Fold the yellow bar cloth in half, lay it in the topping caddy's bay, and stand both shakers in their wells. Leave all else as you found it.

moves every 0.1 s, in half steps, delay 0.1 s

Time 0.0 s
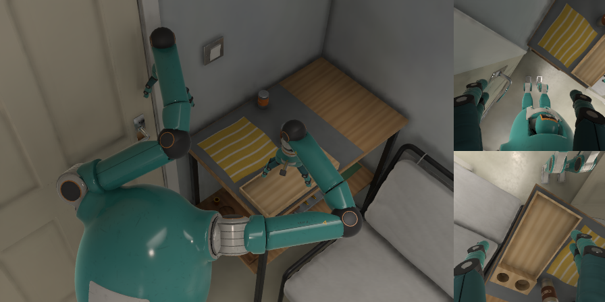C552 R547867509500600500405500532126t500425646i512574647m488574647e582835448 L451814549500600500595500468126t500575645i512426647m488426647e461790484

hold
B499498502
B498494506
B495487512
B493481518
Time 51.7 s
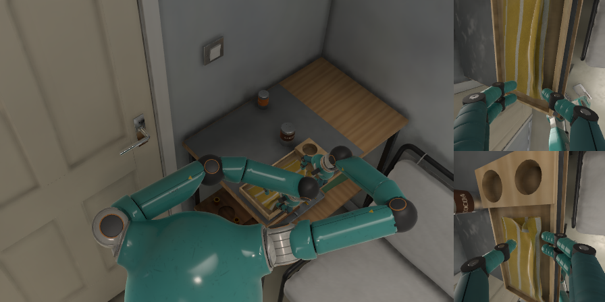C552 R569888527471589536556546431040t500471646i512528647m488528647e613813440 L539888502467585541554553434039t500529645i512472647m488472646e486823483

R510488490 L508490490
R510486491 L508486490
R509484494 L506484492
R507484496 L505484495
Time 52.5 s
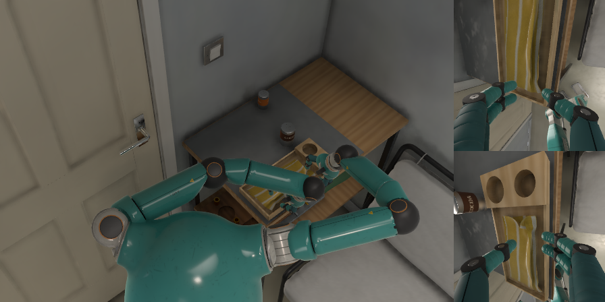C552 R572883525471589536556546431040t500471646i512528647m488528647e611808436 L541883499467585541554553434039t500529645i512472647m488472646e487821480

R497502505497500497500t500502500i500499500m500499500 L497500507495500497500
R494502510492500492500t500501500 L495500513490500492500t500497499i500503499m500503499
R491500516485500487500t500505499i500497499m500496499 L492500520485500487500t500498500i500503500m500502500
R491500523480500484500t500503500i500497500m500497500 L491502523479500482500t500497500i500502500
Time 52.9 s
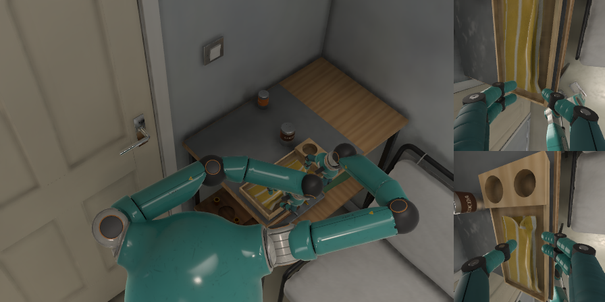C552 R572883525473590533557543430038t500472646i512527647m488527647e612811438 L541883500469587538555549432038t500528645i512473646m488473646e485821483

R489504525478500483500t500504499m500497499 L490504527475500479500i500502501m500502501
R487508525475500479500t500502500i500498500m500498500 L491504531472500478500t500498500i500502500m500502500
R487510525477500479500t500503499m500498499 L491506531473500480500t500494499i500505499m500505499
R487512524477500479500t500500501m500499500 L490510529475500479500t500499500i500502500m500502500
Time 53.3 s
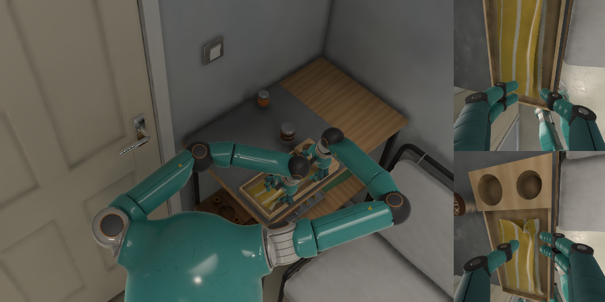C552 R569884531488598515562519424031t500476645i512524646m488524646e611827458 L539884506485597519561524425032t500525645i512476647m488476647e472821499

R488512519479500482500t500503500i500497500m500498500 L491514523478500483500t500495499i500504499m500504499
R489514515482500486500t500499500i500499500m500500501 L492514520482500486500t500502501i500499501m500499501
R494518510487500489500t500499500 L495516515487500489500
R497522507492500494500 L496520509492500492500
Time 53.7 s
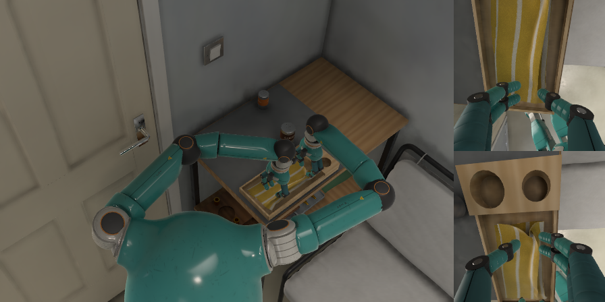C552 R567887534500600500563500422028t500477645i512522646m488523646e606833471 L537887511497600504563505422027t500522645i512478646m488478646e464826506

R501522504 L499522504i500499500
R502520500 L502522502
R502518500 L502520500
R500516500 L500518502
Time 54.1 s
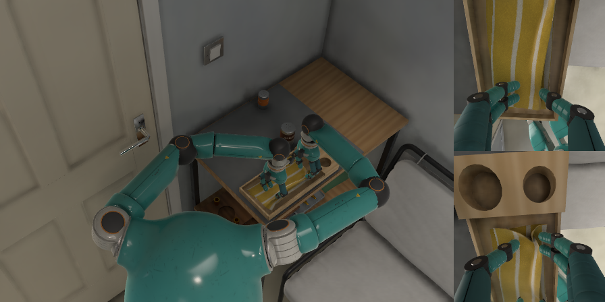C552 R567892535501600498563497422030t500476645i512523646m488523647e605835472 L538892512499600501563501422030t500524646i512477647m488477647e463829506

R498514500 L500514502
R500512500 L498512500
R500508500 L500510498
R500506500 L500506498
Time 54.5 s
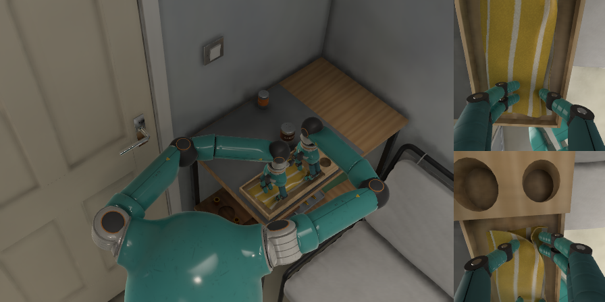C552 R567895535501600498563498422030t500476645i512523646m488523647e605836472 L537895512499600501563501422030t500524646i512477647m488477647e463830506

hold
Rt500497500i500502500m500502500 Lt500502500i500499500m500499500
L502506500t500503500
R500502498t500494500i500504500m500504499 Lt500505500i500497500m500496499
R502502498t500494501i500505501m500503500 Lt500506501i500496500
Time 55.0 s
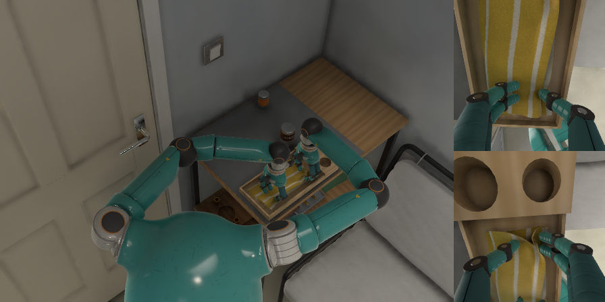C552 R567895535501600498563498422031t500476645i512523646m488524647e605836472 L537895512500600501563501422030t500524645i512477647m488476647e464830506

R502504500i500504500 L502504500m500496500
Rt500496501i500502500 Lt500505501i500496500
Rt500494501i500503500m500502500 Lt500507501i500495500
R502504500t500493501i500502500 Lt500507501
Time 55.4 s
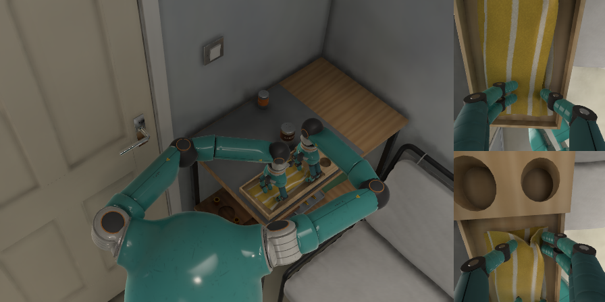C552 R567895535501600498563498422038t500472645i512527646m488527647e605836472 L538895512500600501563501422036t500526645i512473646m488473646e464830506

Rt500491501i500504500m500504500 Lt500509501i500495500m500497500
Rt500492501 L502504498t500508501i500496500
Rt500491501i500504500m500504500 Lt500509501i500495501m500495501
Rt500492500 Lm500495501
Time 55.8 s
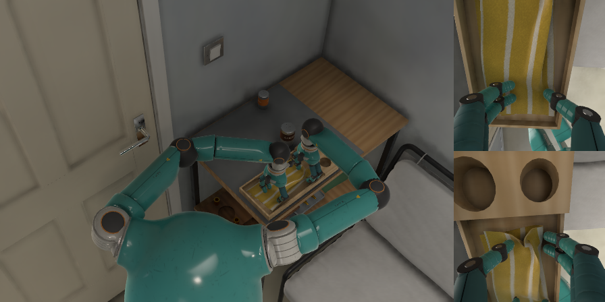C552 R568895535501600498563498422047t500467645i512531646m488530647e606836472 L538895512500600501563501422044t500531645i512469646m488471646e464830506

R502504498 Lt500507501
hold
R500504500t500498501 Lt500505501i500498500m500496500
Rt500500501
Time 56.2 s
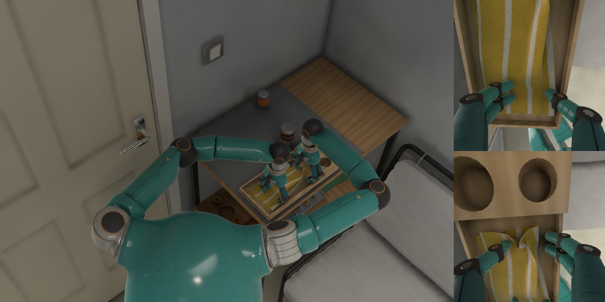C552 R568895534501600498563498422054t500461645i512533646m488533647e606836471 L538895512500600501563501422048t500534645i512468647m488469647e464830506

Lt500502500i500499500m500499500
Rt500501501 Lt500495499i500505499m500505499
R500500500 Lt500490498i500508499m500509499
R500494502i500499500 Lt500489498i500509499m500510499
R499486504t500502499m500498500 Lt500491499i500507499m500508499
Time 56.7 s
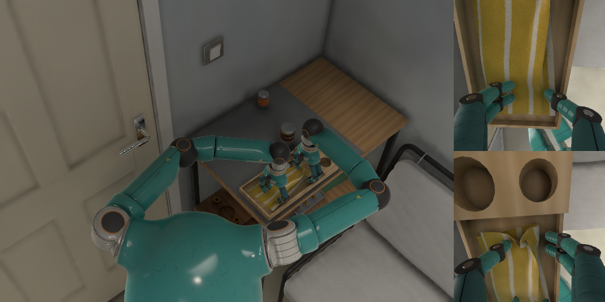C552 R568895534501600498563498422053t500462646i512533646m488533647e606835471 L538895512500600501563501422039t500528644i512472646m488472646e464831506

R499478504t500502499m500499500 Lt500496500
R497478507t500506499i500497500m500497500 Lt500499501i500503500m500503500
R492478512t500507500i500495500m500496500 Lt500501501i500501501m500501501
R487484515t500505500m500495500
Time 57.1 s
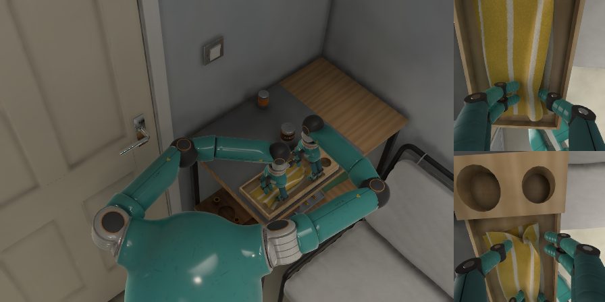C552 R568891535501600498563498422050t500465645i512532646m488531647e605834472 L538895512499600501563501422028t500522644i512477645m488478645e464830506

R487490515t500505500i500495500m500495500 L500502500
R489496513t500505500i500495500m500495500
R492502508t500505500i500495500m500495500
R495508505t500501500i500499500m500499500 Lt500502501
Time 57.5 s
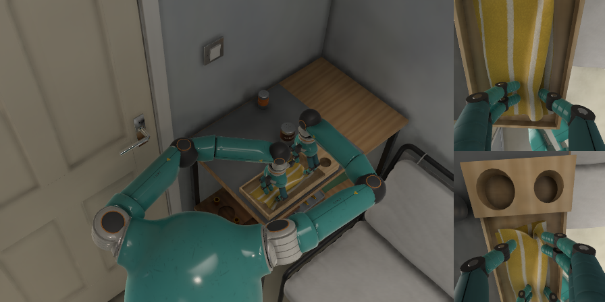C552 R565888539501600498563498422035t500473645i512525646m488525647e603835476 L538895512499600501563501422028t500523644i512477646m488478646e464830506

R498514502t500504499i500497499m500496499
R500518500t500501500i500499500m500499500
R502518500t500505499i500497499m500496499
R502518500t500508498i500494499m500494499
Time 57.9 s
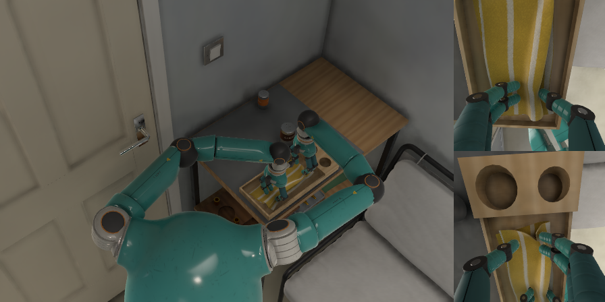C552 R564891539501600498563498422030t500476645i512523646m488522646e602836477 L538895512499600501563501422028t500523645i512477646m488478646e464830506

R500518502t500500501i500500501m500501500
R498514502
R498512500t500496501i500503501
R500508500t500498500
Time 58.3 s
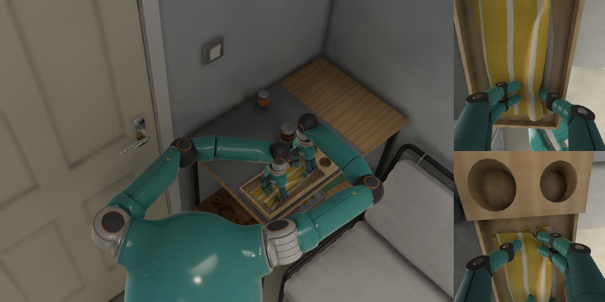C552 R564895539501600498563498422027t500478646i512522647m488521646e602838477 L538895512499600501563501422028t500523645i512477646m488478646e464830506

R500506498t500498500i500502500m500502501
R502506498t500497500m500503501
R503506497t500496501i500503500m500504501
R503504497t500495501i500504500m500504501
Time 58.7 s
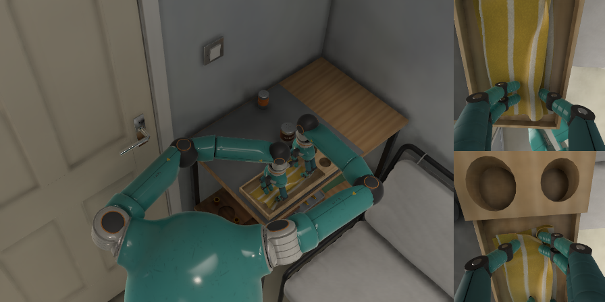C552 R564895539501600498563498422029t500477645i512523646m488522646e602838477 L538895512499600501563501422028t500523645i512477646m488478646e464830506

R503504495m500505501
R505506495t500494500i500505500m500506500
R505506495m500506500
R505506495t500494500i500504500m500507500
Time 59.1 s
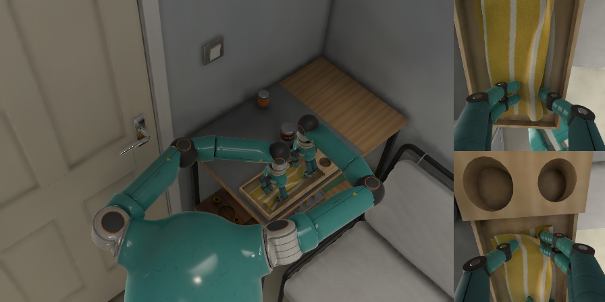C552 R565895538501600498563498422036t500473645i512527646m488526647e603838475 L538895512500600501563501422028t500523645i512477646m488478646e464830506

R503504495t500494501i500505500m500506500
R503504495t500494501m500506500
R503506497t500494501i500504500m500505500
R503506497i500503501
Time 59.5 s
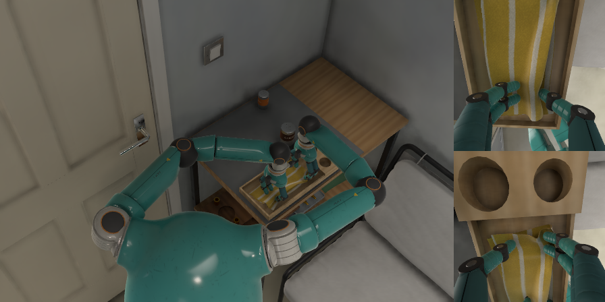C552 R565895537501600498563498422045t500469645i512531646m488532646e604837475 L538895512500600501563501422028t500523645i512477646m488478646e464830506

R503506495t500503500i500498500m500497500
R505506495t500509498i500494499m500492499
R505506495t500513498i500491499m500490499
R505506495t500509498i500493499m500493499
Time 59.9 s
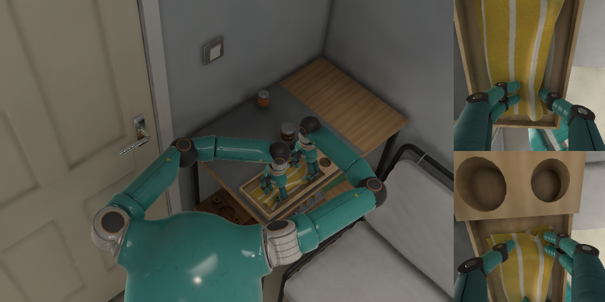C552 R566895537501600499563498422039t500472644i512529646m488529646e604837474 L538895512500600501563501422028t500523645i512477646m488478646e464830506

Rt500503500i500496500
Rt500500501m500498500
Rt500499502m500500501
Rt500498501i500500501
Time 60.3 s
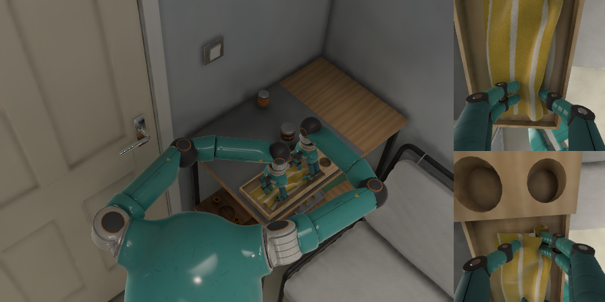C552 R566895536501600498563498422029t500478644i512524646m488524646e604837473 L538895512500600501563501422028t500523645i512477646m488478646e464830506

Rt500498501 Lm500499501
Rt500495501i500503501m500503500 Lt500505501i500496501m500496501
Rt500490502i500507501m500507501 Lt500509501i500492501m500491501
Rt500488502i500509501m500509501 Lt500510500i500490500m500489500
Rt500489501i500509500m500508500 Lt500509500i500491500m500489500
Rt500490501i500508500m500506500 L498504500t500507500i500493500m500492500
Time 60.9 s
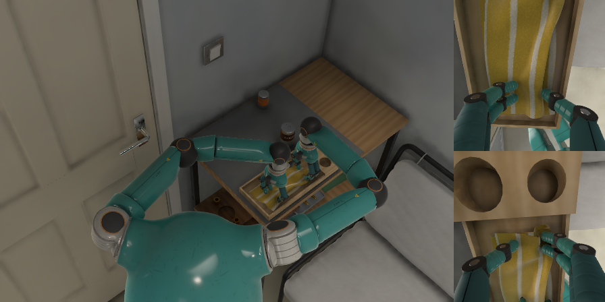C552 R566895536501600498563498422041t500472645i512529646m488530647e605837473 L538895511499600501563501422043t500531645i512471647m488471646e464830506

Rt500491500m500504500 Lt500506501i500494500m500494500
Ri500504500m500502500 Lm500495500
Rt500491500i500505500m500503500
Rt500491501i500506501m500504500 L500502502
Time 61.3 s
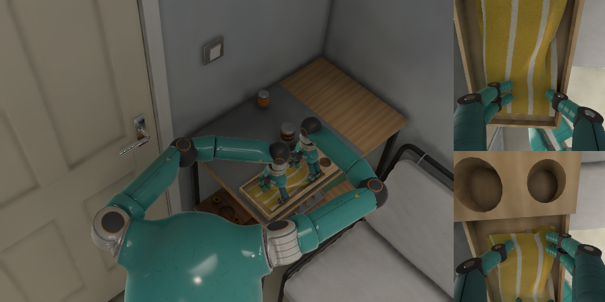C552 R566895536501600498563498422051t500466645i512534646m488533646e605837473 L538895511500600501563501422053t500535645i512465646m488465646e464830506

R500504498 Lt500497500i500503500m500503500
R502504498 Lt500491499i500507500m500508500
Lt500488498i500510499m500510499
Rt500499500i500500501m500499500 L500502502t500490498i500509499m500509499
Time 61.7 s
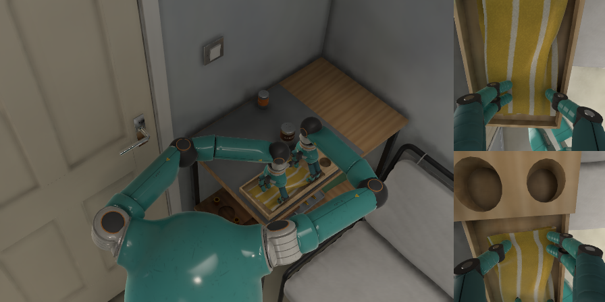C552 R567895536501600498563498422057t500462645i512536647m488536646e605837473 L538895512500600501563501422045t500531645i512468646m488468646e464830506

R500502500t500506500i500495500m500495500 L500500502
R500498500t500511499i500492499m500492499 L500496500t500498500m500503500
R500494500t500511498i500491498m500492499 L500492500t500500501
R498488500t500508499i500493499m500493499 L500486500t500506502i500497501m500498501
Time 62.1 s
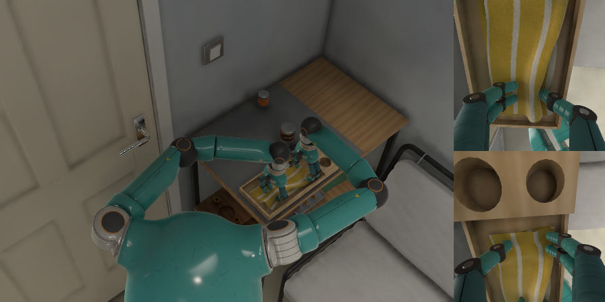C552 R567895536501600498563498422045t500469645i512531646m488530646e605836473 L538895512499600501563501422031t500523644i512475646m488475645e464830506

R498480500t500497501i500502501m500502501 L502480500t500511502i500492501m500492501
R500476502t500491502i500507501m500508501 L502478500
R500474502m500508501 L500478500
R500476500i500505500 L500476500
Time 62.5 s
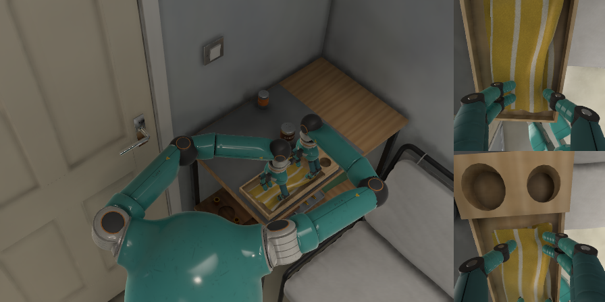C552 R567891536501600498563498422044t500469645i512530646m488530646e605835473 L538891512499600501563501422045t500532646i512469646m488470646e464828506

R500478498 L502478498
R500484498 L502484500
R500488500 L500490500
hold
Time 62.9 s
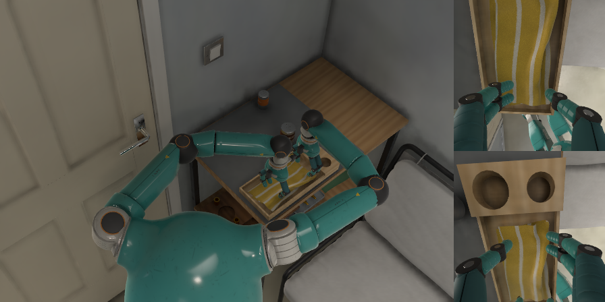C552 R566886536501600498563498422054t500464646i512535646m488535646e604833473 L538886512499600501563501422049t500534646i512467646m488467646e464825506

L500498500
hold
hold
R500494502t500497500i500503500m500503500 L496492501
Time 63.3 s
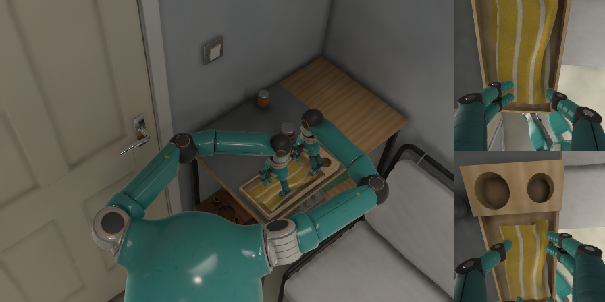C552 R566885536501600498563498422054t500464646i512535646m488535646e604833474 L538885512499600501563501422049t500534646i512467646m488467646e464825506

R499484504t500496500i500504500m500504500 L491482504
R496474511t500495500i500505500m500505500 L485472507
R495468515 L479464509
R493468522t500495500i500505500m500505500 L472460513498500500500
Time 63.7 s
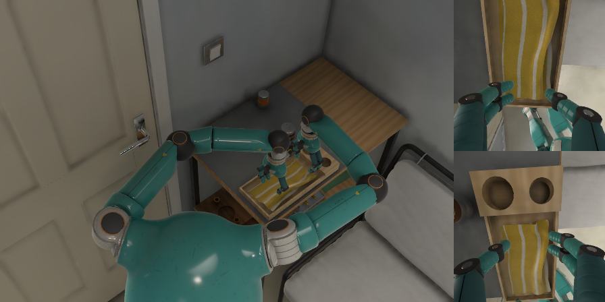C552 R566880538501600498563498422063t500460646i512539646m488539646e603832476 L535880513499600501563501422049t500534646i512467646m488467646e461822508

R490470529502500500500 L467462516
R490474537t500494500i500506500m500506500 L461466519
R489476542t500496500i500504500m500504500 L458470522
R484482547t500494500i500506500m500506500 L456472522
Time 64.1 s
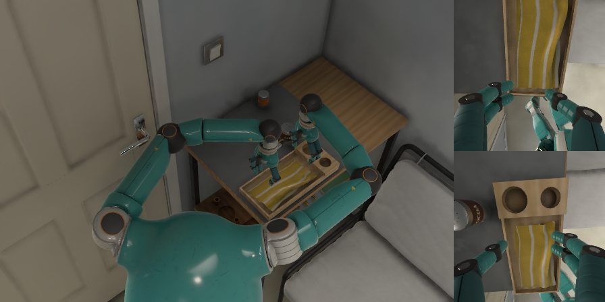C552 R564875545501600499563498422072t500455646i512544646m488544647e600831480 L528873516499600501563501422049t500534646i512467646m488467646e455818510

R481486552 L454474523
R482490555500500502500 L449476526
R484492557 L445478529
R484498555502500500500 L444478531
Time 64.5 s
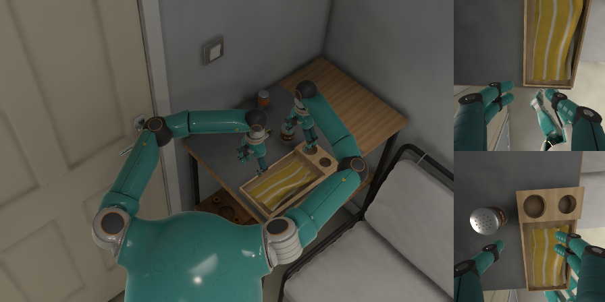C552 R560871558500600498563499422081t500450646i512548646m488548647e589831492 L516866523499600501563501422049t500534646i512467646m488467646e442815515

R483502553 L440478534498500500500
R483504551 L440484534
R484506547 L442492534
R485506542502500502500 L446496531
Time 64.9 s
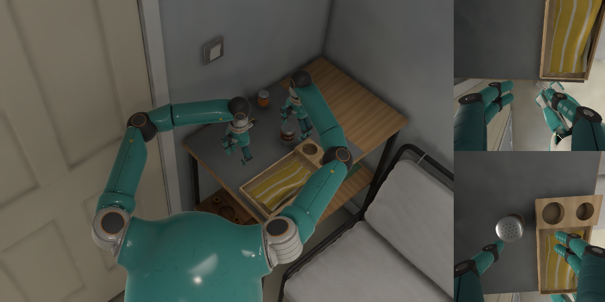C552 R557872568500600499563499422081t500450646i512549646m488548647e581830498 L504863529500600500563500422049t500534646i512467646m488467646e433814517

R488506538 L453498529
R492506528502500500500 L464498521500500500500
R494506520 L474500514
R498504509 L487502507
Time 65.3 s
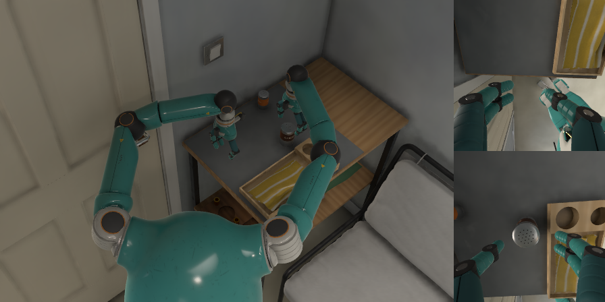C552 R555873575500600500563500422081t500450646i512549646m488548647e573830504 L495862535500600500563500422049t500534646i512467646m488467646e424814519

R500502502
L500500500
hold
hold
R498504500
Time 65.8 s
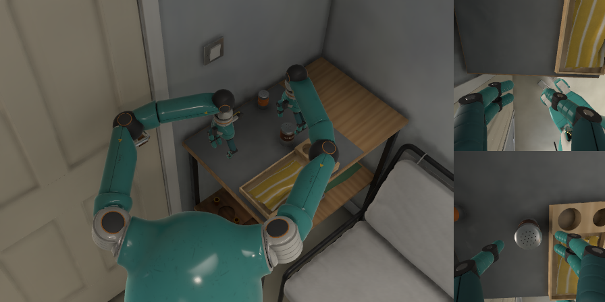C552 R555874576500600500563500422081t500450646i512549646m488548647e571830504 L494863536500600500563500422049t500534646i512467646m488467646e422815519

R498510500
R498516500
R496518501t500501500i500499500m500499500
R496520501
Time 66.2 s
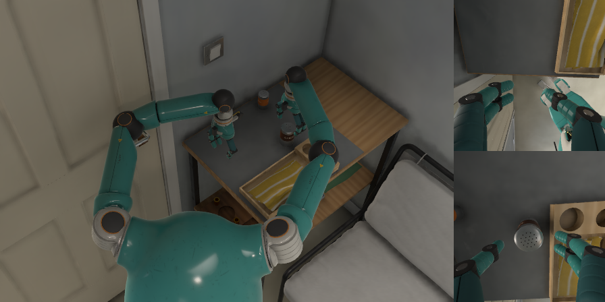C552 R554877576500600500563500422081t500450646i512549646m488548647e571831504 L494863536500600500563500422049t500534646i512467646m488467646e422815519

R498522500t500504500i500496500m500497500
R498524500t500504500i500497500
R498526500t500502500i500497500m500497500
R498524500t500503500i500496500m500496500
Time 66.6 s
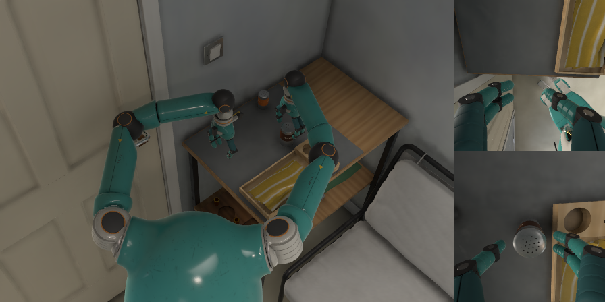C552 R554881576500600500563500422075t500454646i512546646m488546647e572833504 L494863536500600500563500422049t500534646i512467646m488467646e422815519

R498518500i500495500m500495500
R500512500t500503500i500495500m500495500
R500510498t500504500
hold
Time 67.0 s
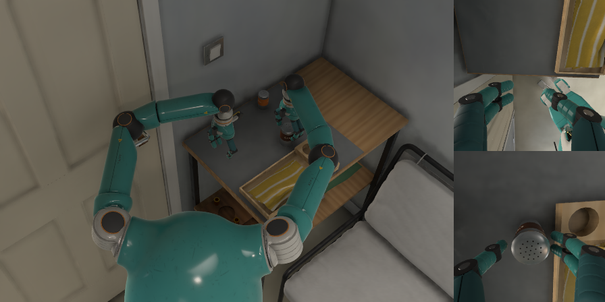C552 R553885576500600500563500422067t500457646i512541646m488541647e572836504 L494863536500600500563500422049t500534646i512467646m488467646e422815519

hold
Rt500503500i500496500m500496500
Rt500503500m500497500
Rt500505500i500495500m500495500
Rt500505500i500495500m500495500
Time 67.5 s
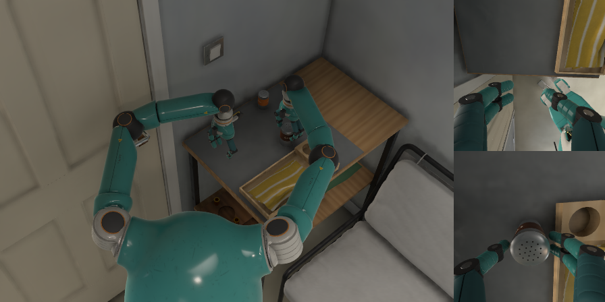C552 R554885576500600500563500422061t500460646i512538646m488538647e572836504 L494863536500600500563500422049t500534646i512467646m488467646e422815519

Rt500505500i500495500m500495500
Rt500505500i500495500m500495500
Rt500505500i500499500m500495500
Rt500501500m500495500
